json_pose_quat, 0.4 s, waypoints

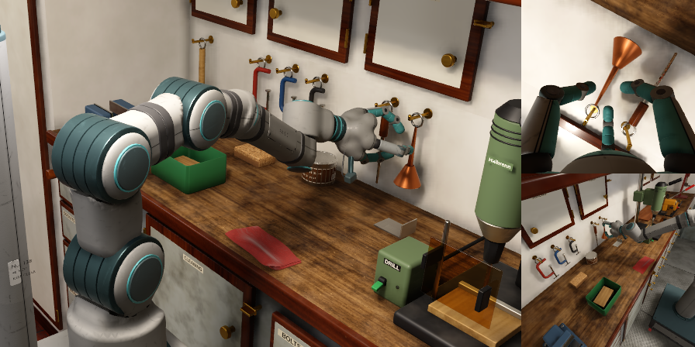R 126 -816 181, -25 -92 -31, 97 -26 0, 51, tips 0 -36 179, 30 18 178, -31 18 179. Camera -757 428 758, 67 -62 -41, -66 -75 5
{"arm": {"position": [0.126, -0.816, 0.181], "rotation": [0.355, 0.642, 0.493, -0.467], "gripper": 0.051, "thumb": [0.000, -0.036, 0.179], "index": [0.030, 0.018, 0.178], "middle": [-0.031, 0.018, 0.179]}}

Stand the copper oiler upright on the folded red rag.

{"arm": {"position": [0.116, -0.851, 0.181], "rotation": [0.357, 0.641, 0.493, -0.467], "gripper": 0.052, "index": [0.031, 0.018, 0.179]}}
